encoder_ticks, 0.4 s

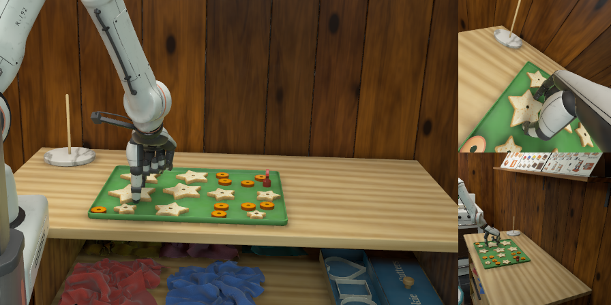R joints 44 29 122 86 26 -125, 516 -289 24, 2 8 -100, 98 -18 0, 43, tips 21 21 176, 21 110 178, 9 61 98, -14 57 88, -30 57 79. Torso joints 538. Base. Camera -947 -254 573, 94 -17 -29, -17 -99 3
2548,2373,3434,3021,2347,630,43,21,21,176,21,110,178,9,61,98,-14,57,88,-30,57,79,538,0,0,2048

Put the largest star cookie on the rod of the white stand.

2549,2355,3439,2988,2350,663,27,22,33,175,22,100,177,10,61,92,-14,59,81,-30,59,74,538,0,0,2048
